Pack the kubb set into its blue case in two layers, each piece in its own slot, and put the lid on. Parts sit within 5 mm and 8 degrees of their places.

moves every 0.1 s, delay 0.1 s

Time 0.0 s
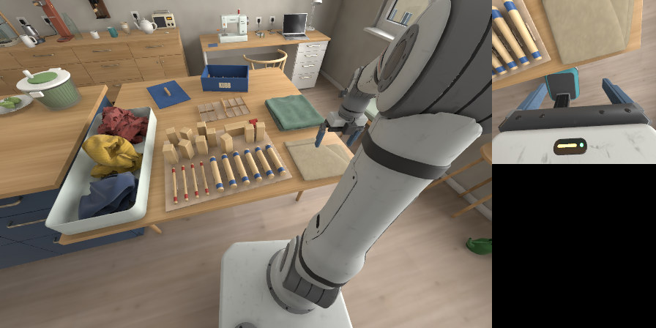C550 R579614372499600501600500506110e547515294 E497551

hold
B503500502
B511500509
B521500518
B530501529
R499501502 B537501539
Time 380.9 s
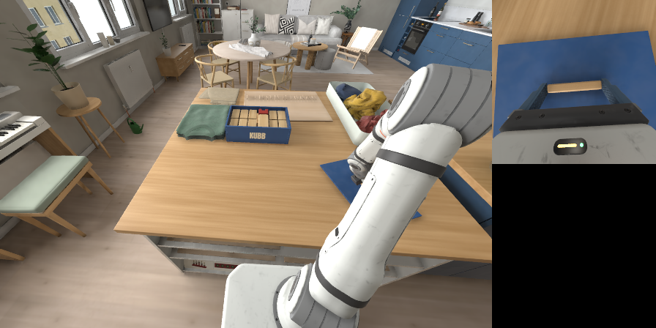C545 R629649370553583516528500404101e567528310 E503546

R500500500500500500490
R500500500500500500490
R500500500500500500490
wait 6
R500483501500499499500
R499465502500498499500
R496452504500497499500
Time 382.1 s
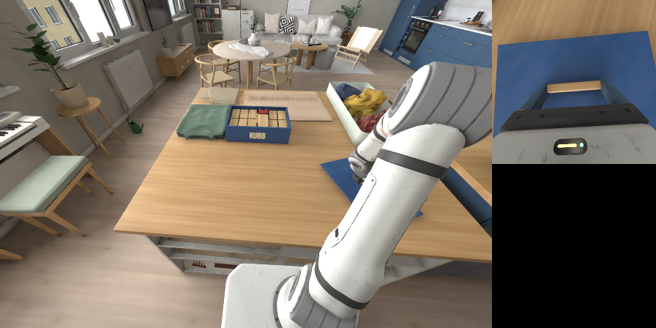C545 R628645370554583516529499404100e566527309 E503546

R492448508500495498500
R486450515499493497500
R480455520499493498500
R473464527499493498500
R469472531500492498500
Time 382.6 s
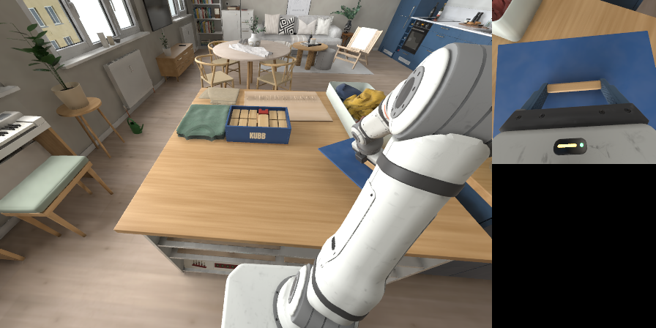C545 R621620377554582520539497408100e557520297 E503546

R465482534500491499500
R463488536499490499500
R462494537499490499500
R461498537499490499500
R461499537500489500500
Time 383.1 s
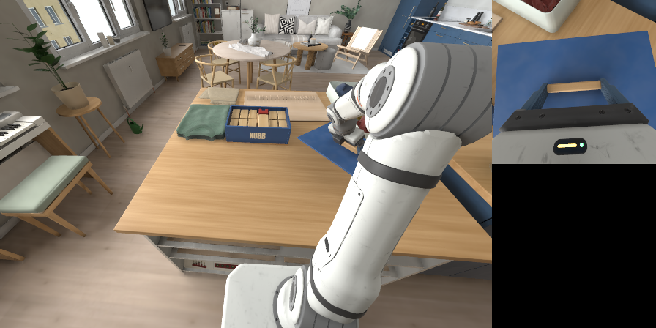C545 R601613396551581528554494416100e551520300 E503546

R461499537500489500500
R461499537500488500500
R461499537499488500500
R461499537499487501500
R460499537500487501500
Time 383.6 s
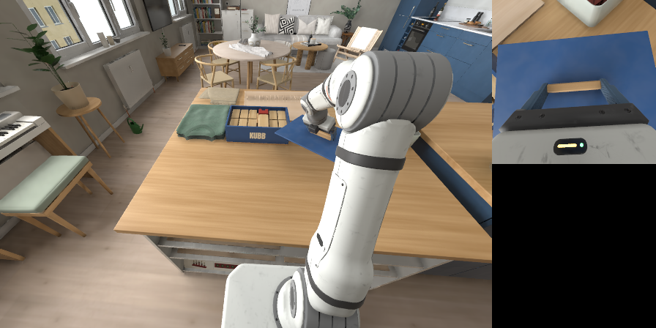C545 R579614415544582536571493430100e546524310 E503546

R460498537500487501500
R460498536500486501500
R461499536500486502500
R461499536501486502500
R460498537501486501500
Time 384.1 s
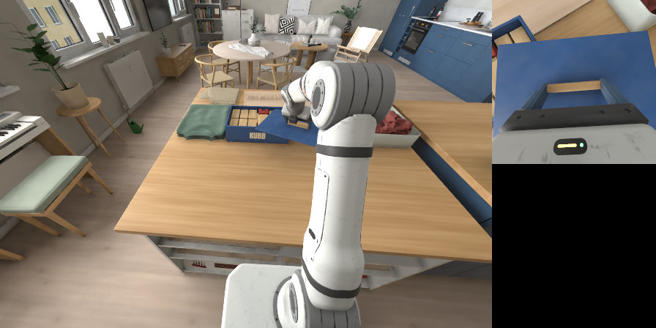C545 R557614435531583545587494450100e541530320 E503546

R460498537501486501500
R460498537501487502500
R461499536501487502500
R460499536501487501500
R461499536501487501500
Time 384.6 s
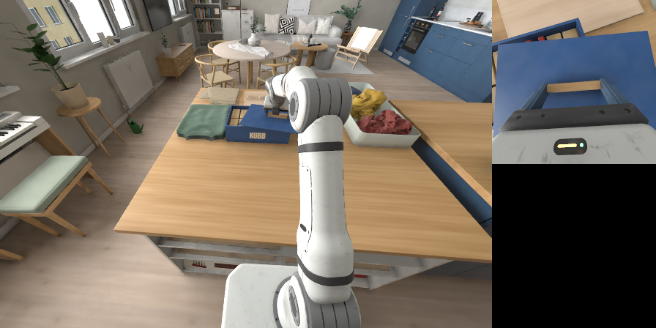C545 R535614454517584552596497474100e535540333 E503546

R461500537502488502500
R463502535502489502500
R469503528502492501500
R478503520502494500500
R488500511
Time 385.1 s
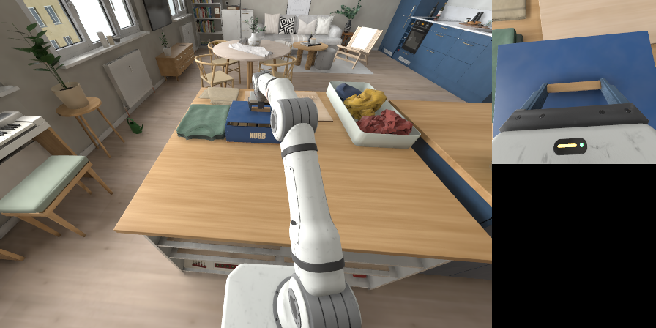C545 R516616471504583555600499493100e529556346 E503546

R495498505501499501500
R499498501
hold
hold
hold
hold
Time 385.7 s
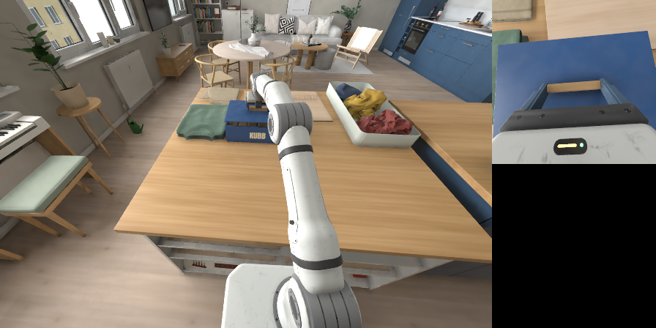C545 R513616473503583556600500495100e527560349 E503546

hold
R500501498499500501500
R500504497498500501500
R500506497497501502500
R499506497
R499505498
R500503499
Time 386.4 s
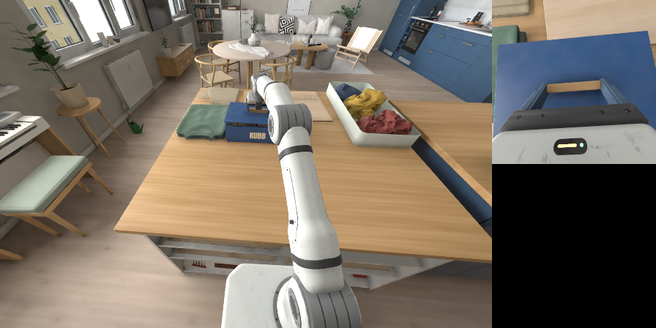C545 R513619472501585553600502494100e528561350 E503546

R500502499
hold
R501499500
R503498502
R505499503
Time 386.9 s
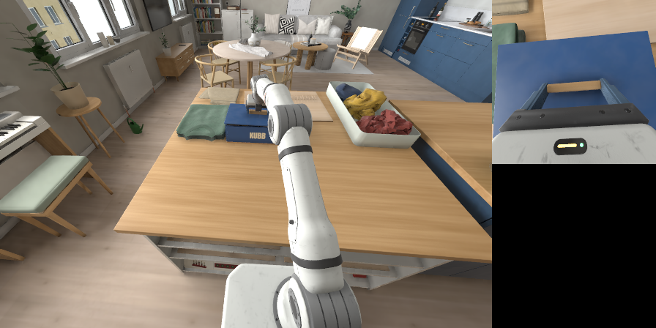C545 R513621472501585553600502494100e527561350 E503546

R504499502
R502499501
R502501501502500499500
R502503501
R501503501502500498500
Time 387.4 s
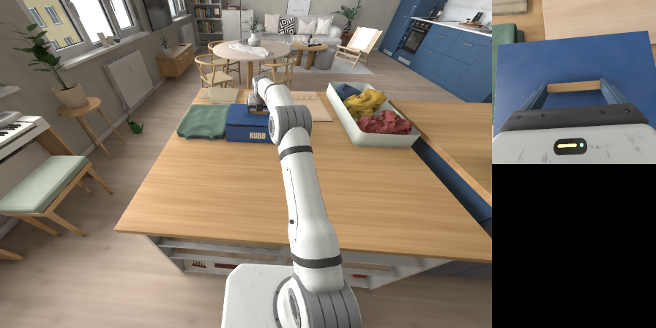C545 R514622473501584554600502495100e528562350 E503546

R501502501
R500501500
R499501499
R499501499
R499501499
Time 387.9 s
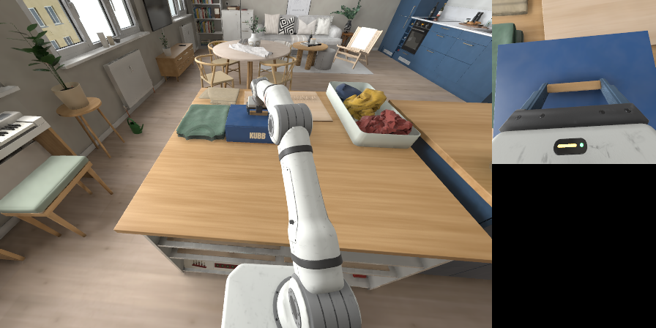C545 R514623473503583555600500495100e527561350 E503546

R499501499500500500500
hold
hold
R500502501500500500514
hold
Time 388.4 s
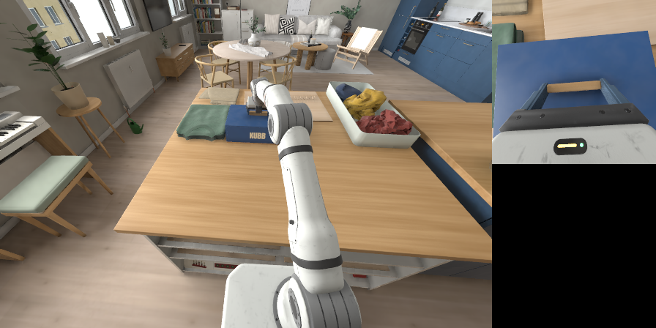C545 R514623473503583555600500495100e527561350 E503546

hold
hold
R500499499
R500488496
R500475492
R502467486
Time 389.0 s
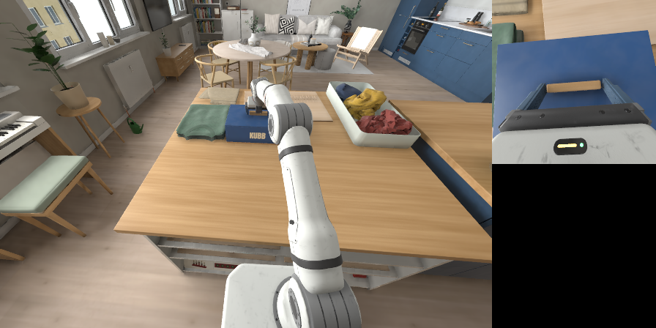C545 R514622472502583555600501495110e527560349 E503546

R505468481
R512470471
R519472460
R524475452
R526478450
